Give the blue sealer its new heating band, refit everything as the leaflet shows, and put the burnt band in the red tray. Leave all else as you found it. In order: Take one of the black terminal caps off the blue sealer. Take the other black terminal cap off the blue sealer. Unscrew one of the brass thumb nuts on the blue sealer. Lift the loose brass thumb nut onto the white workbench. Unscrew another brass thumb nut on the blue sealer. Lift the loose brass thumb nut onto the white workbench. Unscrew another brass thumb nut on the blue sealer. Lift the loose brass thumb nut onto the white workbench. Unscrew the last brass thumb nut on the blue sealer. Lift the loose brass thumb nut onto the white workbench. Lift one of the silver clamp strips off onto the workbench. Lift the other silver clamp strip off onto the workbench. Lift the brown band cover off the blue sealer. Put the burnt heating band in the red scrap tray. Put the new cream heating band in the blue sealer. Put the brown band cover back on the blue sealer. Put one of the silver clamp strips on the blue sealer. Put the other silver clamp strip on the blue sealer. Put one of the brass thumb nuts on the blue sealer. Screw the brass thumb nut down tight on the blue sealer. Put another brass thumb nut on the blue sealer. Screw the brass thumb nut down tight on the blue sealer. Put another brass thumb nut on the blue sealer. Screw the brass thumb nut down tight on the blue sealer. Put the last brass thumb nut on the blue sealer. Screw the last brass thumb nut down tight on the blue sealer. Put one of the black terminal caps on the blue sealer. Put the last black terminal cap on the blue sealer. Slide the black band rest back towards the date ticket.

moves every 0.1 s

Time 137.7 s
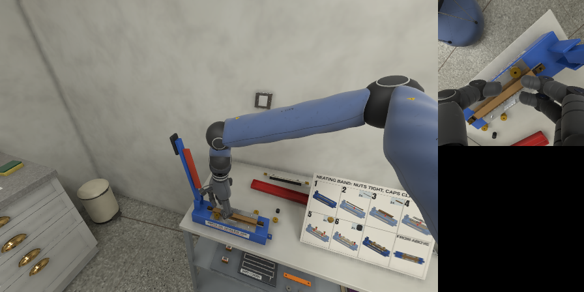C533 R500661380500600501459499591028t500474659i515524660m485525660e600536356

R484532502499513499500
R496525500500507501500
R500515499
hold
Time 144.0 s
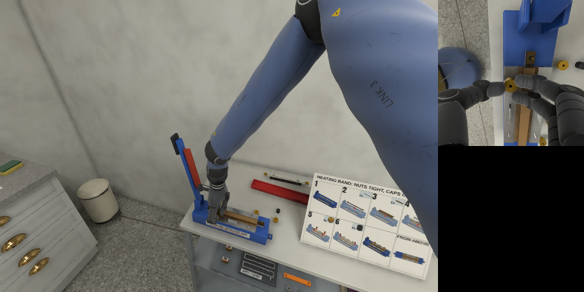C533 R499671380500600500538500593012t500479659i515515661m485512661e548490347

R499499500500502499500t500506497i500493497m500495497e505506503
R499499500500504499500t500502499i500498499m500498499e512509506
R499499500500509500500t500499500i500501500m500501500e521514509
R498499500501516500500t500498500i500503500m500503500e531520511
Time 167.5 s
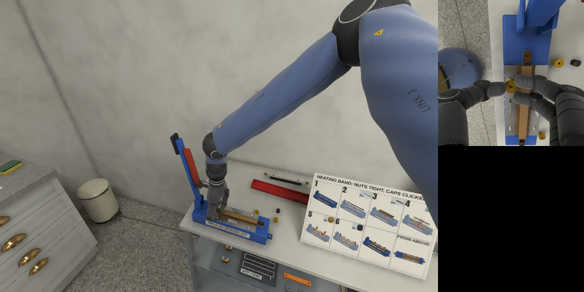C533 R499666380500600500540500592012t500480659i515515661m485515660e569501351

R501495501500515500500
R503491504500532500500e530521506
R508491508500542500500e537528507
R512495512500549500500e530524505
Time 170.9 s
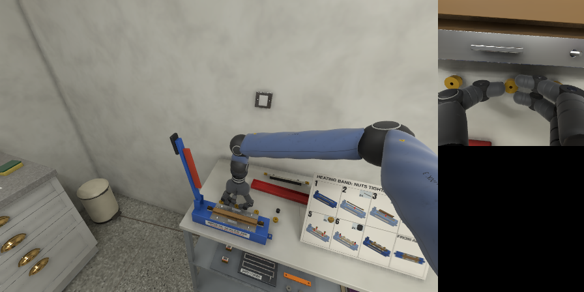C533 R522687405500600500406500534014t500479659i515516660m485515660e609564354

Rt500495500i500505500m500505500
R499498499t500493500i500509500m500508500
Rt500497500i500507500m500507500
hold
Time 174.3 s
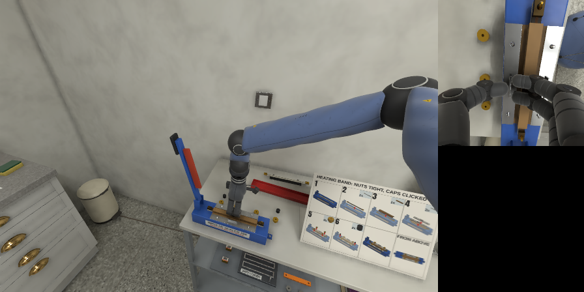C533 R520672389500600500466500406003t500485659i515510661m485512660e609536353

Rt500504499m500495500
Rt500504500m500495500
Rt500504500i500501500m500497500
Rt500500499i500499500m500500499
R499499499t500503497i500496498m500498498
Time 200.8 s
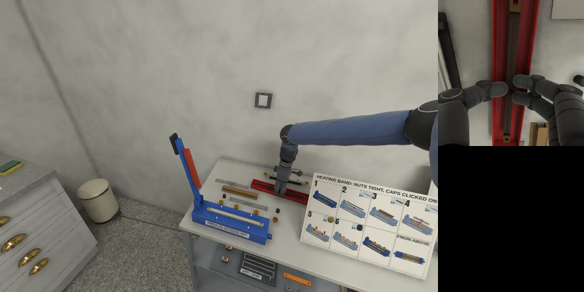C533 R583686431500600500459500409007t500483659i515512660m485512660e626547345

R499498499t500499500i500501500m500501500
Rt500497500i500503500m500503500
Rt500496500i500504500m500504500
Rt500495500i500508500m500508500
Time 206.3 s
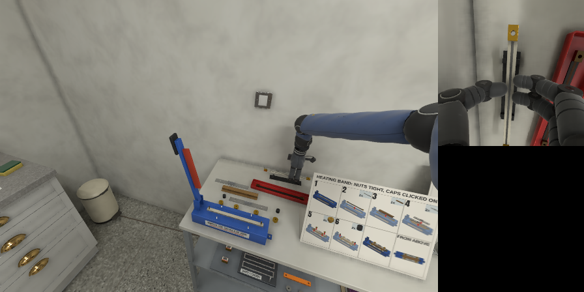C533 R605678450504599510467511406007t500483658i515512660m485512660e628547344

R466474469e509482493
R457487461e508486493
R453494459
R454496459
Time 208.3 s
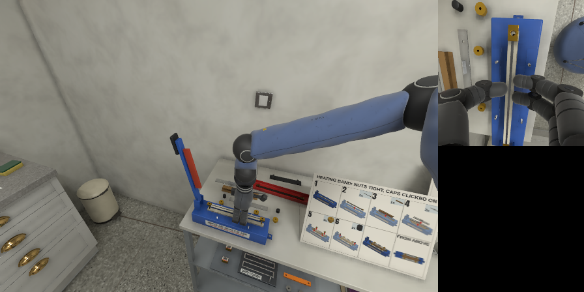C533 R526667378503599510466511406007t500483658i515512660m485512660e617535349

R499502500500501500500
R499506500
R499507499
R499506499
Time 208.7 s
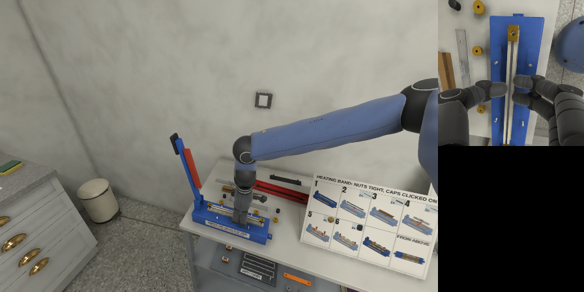C533 R526669378503599510466510407007t500483658i515512660m485512660e616537349

R499503499
hold
hold
R499503499
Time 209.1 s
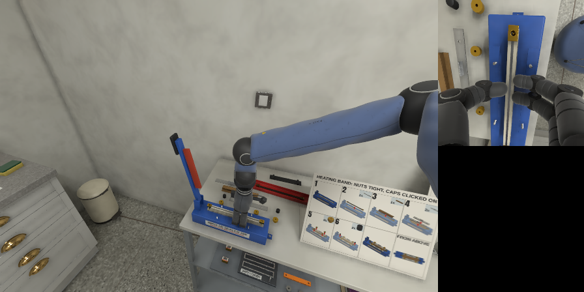C533 R525670378503599510466510407007t500483658i515512660m485512660e616538350

R499508499
R499508500
R499505500
R499502499
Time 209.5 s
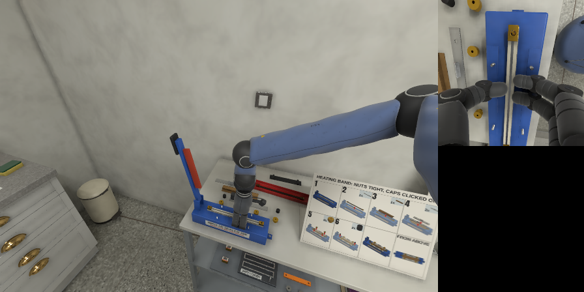C533 R525674378503599510466510407007t500483658i515512660m485512660e616540350

hold
hold
Rt500503499i500498500m500498499
Rt500501500i500500501m500500501
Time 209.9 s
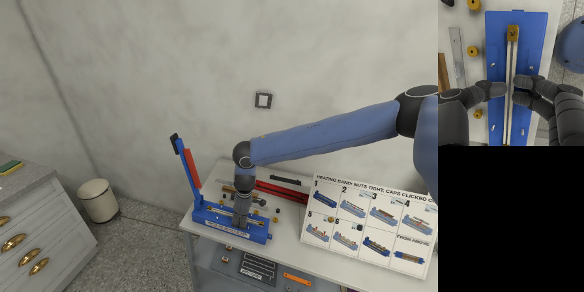C533 R525674378503599510466510407007t500483658i515512660m485512660e616540350

Rt500498500i500502500m500502500
Rt500497500i500503500m500503500
Rt500495500i500505500m500505500
Rt500492500i500511501m500511501
Ri500511500m500511500
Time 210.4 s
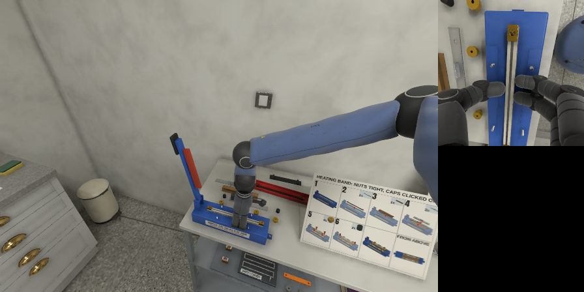C533 R525674378503599510466510407017t500478659i515517660m485517660e616540350

Ri500508500m500507500
Ri500503500
hold
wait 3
R499498499
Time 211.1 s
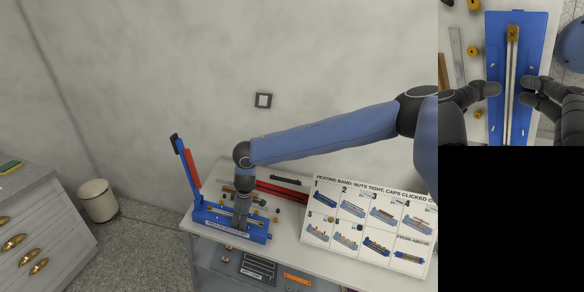C533 R525674378503599510466510407028t500473659i515525660m485524660e616540350

R499492499
R499482499
R500475509
R501473526e497482498
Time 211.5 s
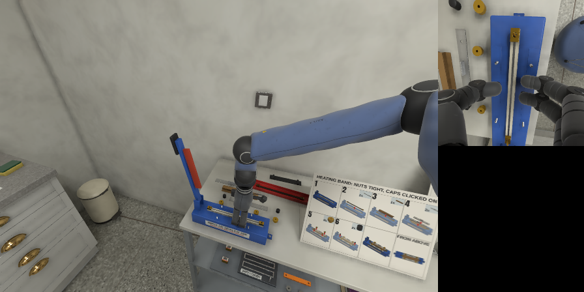C533 R526668380503599510466511407028t500473659i515525660m485524660e617536349

R501478542499500500500
R501488552
R502496556498500500500
R503498556497500501500e481506509
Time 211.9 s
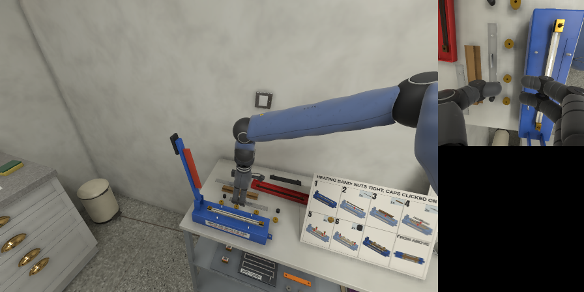C533 R527662402503600507466508406028t500474659i515524660m485524660e612534351

R503502555498499501500e478507510
R502508554498499501500e474513512
R502521547498500501500e473523513
R501536536498500501500e473532513
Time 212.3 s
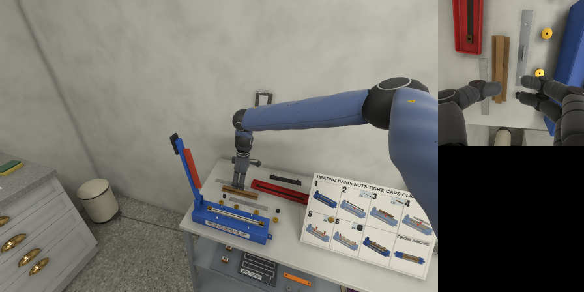C533 R529667425501600501466502406028t500473659i515524660m485524660e601539356

R501543523499500501500e480535510
R500541510e488530506
R500529501501500500500e495523503
R499511498
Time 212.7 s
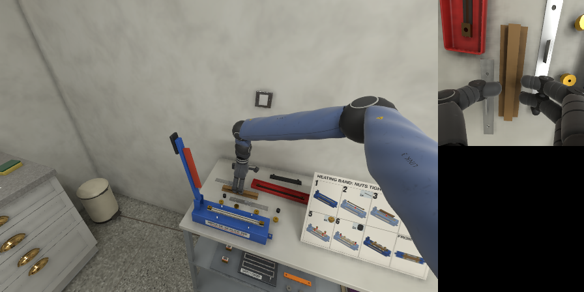C533 R529683432500600499466499406028t500473659i515524660m485524660e595550358

hold
hold
R499500499
R499500499
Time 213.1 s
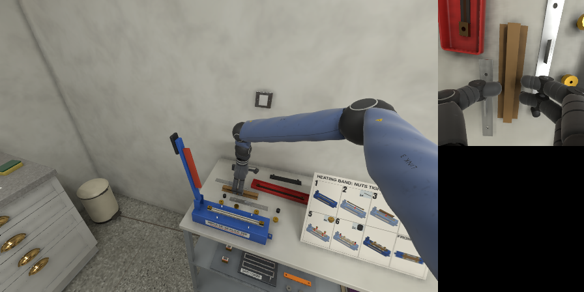C533 R529684432500600500466500406028t500473659i515524660m485524660e595551359

hold
R499499499
hold
hold
R500507499
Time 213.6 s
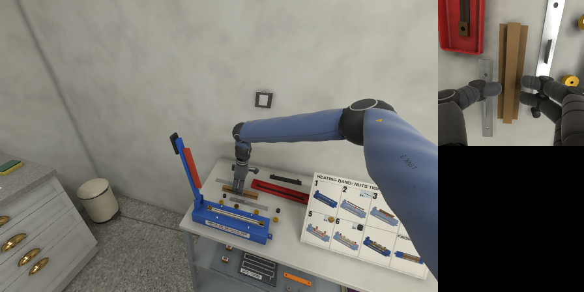C533 R529684432500600500466500406028t500473659i515524660m485524660e595551359

R501513499
R500510499
hold
hold
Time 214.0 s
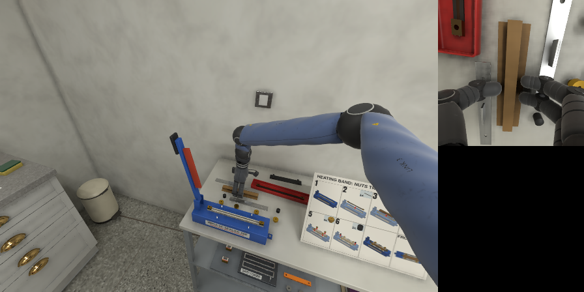C533 R529688432500600500466500406028t500473659i515524660m485524660e595554359

hold
hold
hold
R499498499
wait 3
Rt500507500i500495500m500495500
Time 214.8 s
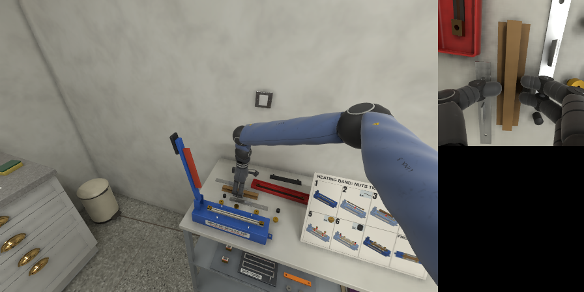C533 R529688432500600500466500406028t500474659i515524660m485524660e595553359

hold
Ri500495500m500495500
Rt500503500i500495500m500495500
Rt500502500i500495500m500495500
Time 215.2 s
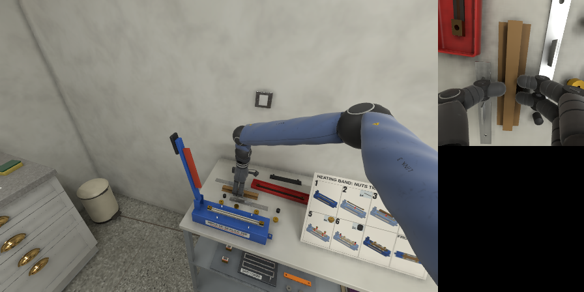C533 R529688432500600500466500406015t500481659i515518660m485518660e595553359

Rt500502500i500495500m500495500
Rt500498500i500499500m500499500
Rt500500499i500499499m500499499
Rt500502498i500499499m500499499
Ri500499499
Rt500503499i500498499m500498499
R499498499
hold
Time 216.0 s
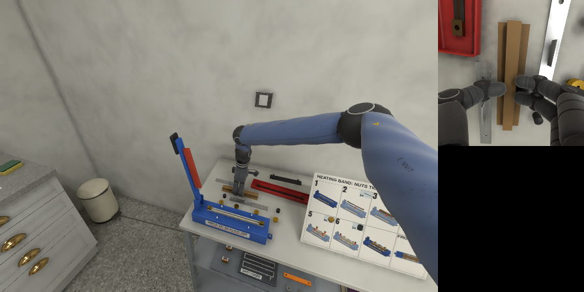C533 R529688432500600500466500406013t500480659i515516660m485516660e595553359

R499498500t500504498i500497499m500497499
R499497500
R499497499
R500496499t500505497i500496498m500496498
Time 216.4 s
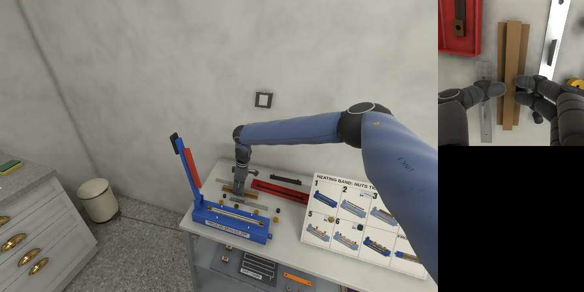C533 R529687432500600500466500406013t500481659i515516660m485516660e595553359

R500495499
R499490499
R499484499
R499473499
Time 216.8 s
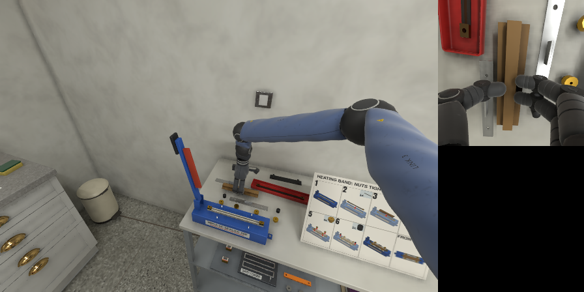C533 R530682431500600500466500406013t500481658i515516660m485516660e596551358

R498458499
R496452489e508471495
R493458472e512470493
R489470457e517481492
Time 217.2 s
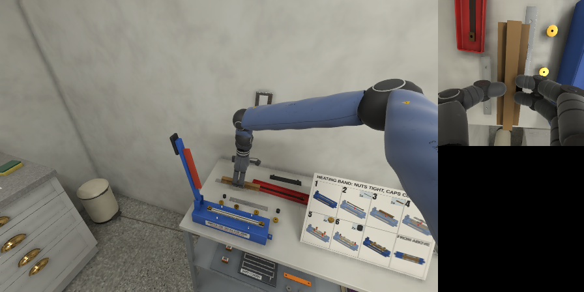C533 R528664424500600501466501406013t500481658i515516660m485516660e601538356

R487484448e519491492
R486494444
R485499443
R485501443
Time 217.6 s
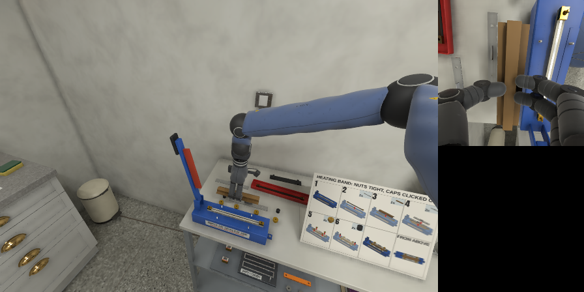C533 R522662400500600501466501406013t500481658i515516660m485516660e609535352

R485502442e508502497
R487507451
R491515468
R495516483
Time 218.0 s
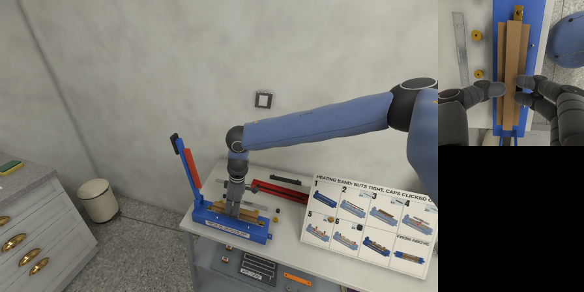C533 R518666382500600501466501406013t500481658i515516660m485516660e611537352

R498509493499501500500
hold
hold
R498498499
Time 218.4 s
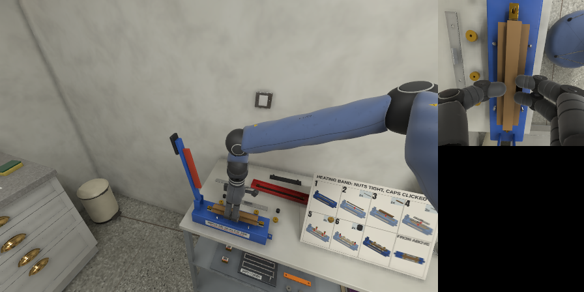C533 R517668381500600500465500406013t500481658i515516660m485516660e611539352

hold
hold
hold
R498499500
hold
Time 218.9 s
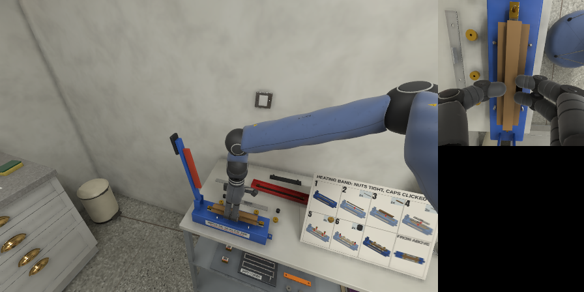C533 R517668381500600500465500406013t500481658i515516660m485516660e611539352

hold
hold
R500502499
R500506498500499500500
R500509499
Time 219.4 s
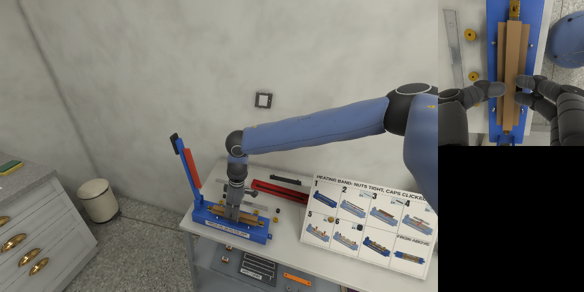C533 R517670381500600500466500406013t500481658i515516660m485516660e611540352

R499510499
R499508499
R499505499
R499502499
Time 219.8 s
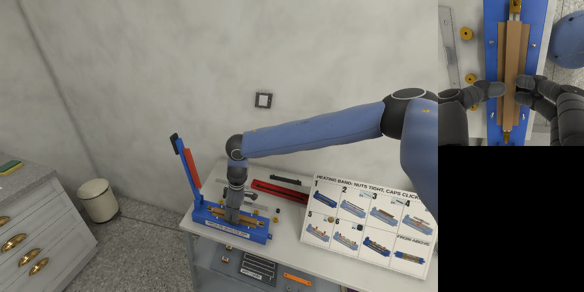C533 R517673381500600500466500406013t500481658i515516660m485516660e611543353

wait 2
Rt500503499i500498499m500498499
Rt500501500i500499500m500499500
Rt500498500i500502500m500502500
Rt500497500i500503500m500503500
Rt500495500i500505500m500505500
Rt500494500i500507500m500507500
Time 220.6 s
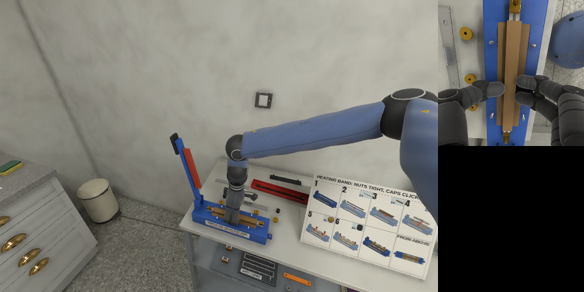C533 R517673381500600500466500406018t500478659i515518660m485518660e611543353

Rt500496500i500506500m500506500
hold
hold
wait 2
R499498500
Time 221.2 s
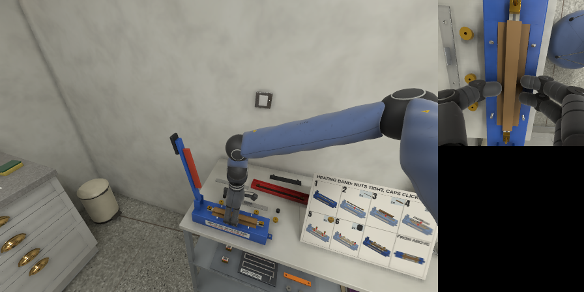C533 R517673381500600500466500406028t500474659i515524660m485524660e611543353

R499492499
R499483499
R503475506e504483496
R511472519
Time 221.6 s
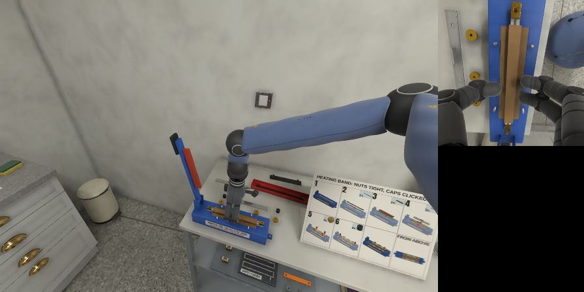C533 R518667382500600500466500406028t500474659i515524660m485524660e612538352

R520477531
R526487540
R528500543e505501498
R527510543e500505501
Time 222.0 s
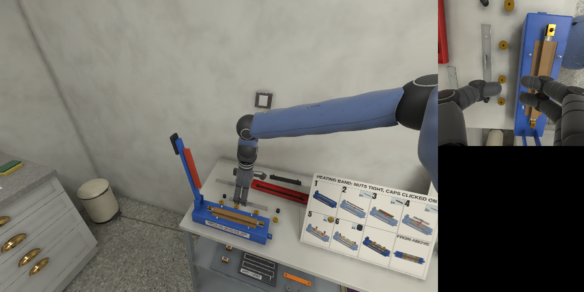C533 R529662399500600499466499406028t500474659i515524660m485524660e615535350

R523522536e497516504
R516536526e495525506
R510542515e496531506
R504539506e496528505
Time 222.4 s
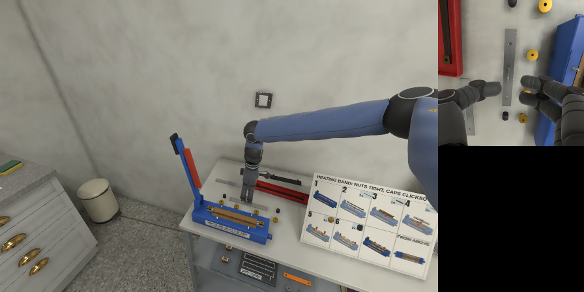C533 R537676412500600499466499406028t500474659i515524660m485524660e614543351

R500527500
R499512498
hold
hold
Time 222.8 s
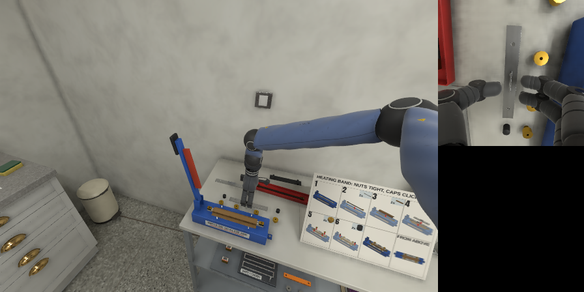C533 R538684412500600500466500406028t500474659i515524660m485524660e613548352

hold
Rt500507500i500495500m500495500
hold
Rt500506500
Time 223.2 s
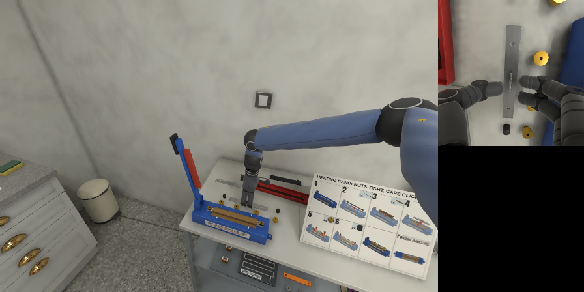C533 R538684412500600500466500406020t500478659i515521660m485521660e613548352

Rt500500499i500499500m500499500
Rt500503498i500497499m500497499
Rt500499500i500499500m500499500
Rt500503498i500496498m500496498
Rt500500501i500499501m500499501
Rt500503499i500498499m500498499
Rt500498501i500501501m500501501
Rt500499501
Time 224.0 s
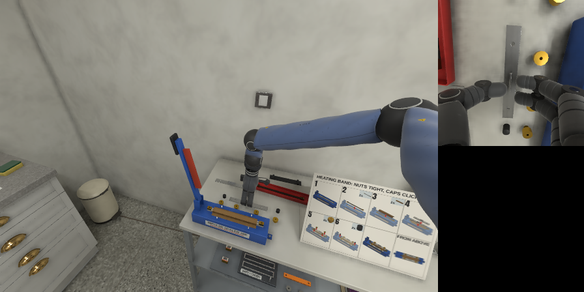C533 R538684412500600500466500406013t500481657i515517659m485517659e613548352

hold
Rt500500501
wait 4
R499503499
R499508499
R499509499
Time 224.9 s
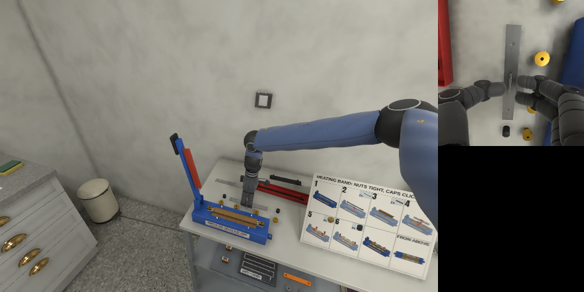C533 R538685412500600500466500406014t500481659i515518660m485518660e613549352

R499507499
R499503499
hold
hold
Rt500505500i500496501m500496501
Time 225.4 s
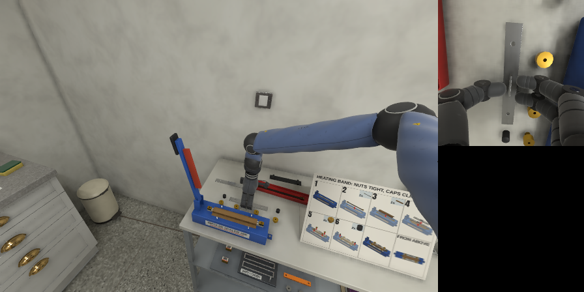C533 R538688412500600500466500406014t500481659i515518660m485518660e613551352

hold
Rt500505500i500495500m500495500
Rt500504500i500494500m500494500
Rt500503500i500494500m500495500
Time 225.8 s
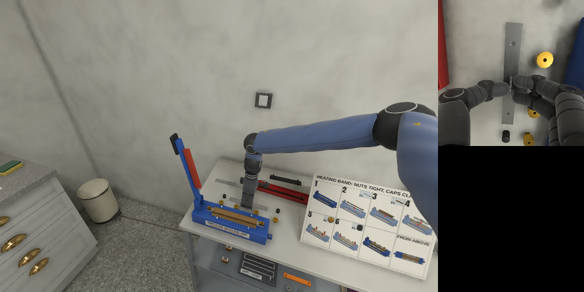C533 R538688412500600500466500406004t500486659i515513660m485513660e613551352

Rt500503500i500495500m500495500
Rt500499499i500500499m500500499
Rt500501498i500499498m500499498
hold
Rt500503499i500497499m500497499
R499498499t500503499
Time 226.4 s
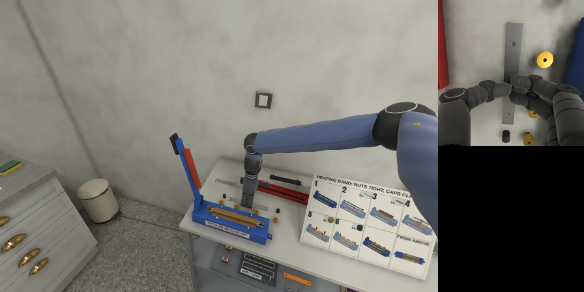C533 R538688412500600500466500406000t500488658i515509659m485509659e613551352

R499497499
Rt500504498i500497499m500497499
R499497500i500496498m500496498
R499496500t500505497
R499495499t500506497i500495498m500495498
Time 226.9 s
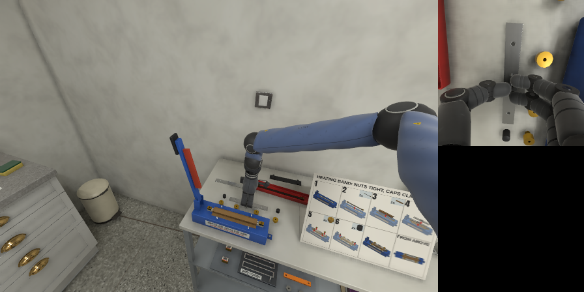C533 R538687412500600500466500406000t500489658i515508660m485508660e613550352

R499491499
R499485499t500507496i500494497m500494497
R499475499t500508495
R499464499
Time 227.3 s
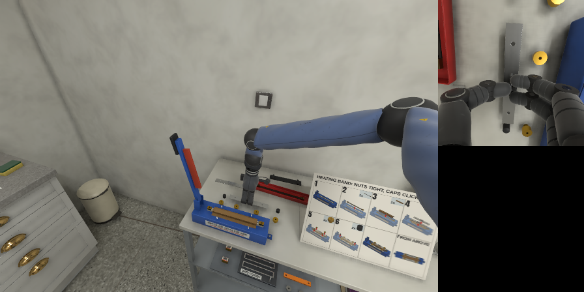C533 R538681412500600500466500406000t500489659i515508660m485508660e614547351

R496457494t500509495i500493496m500493496
R489457482e503474495
R481465471e501478496
R476479461e500488498
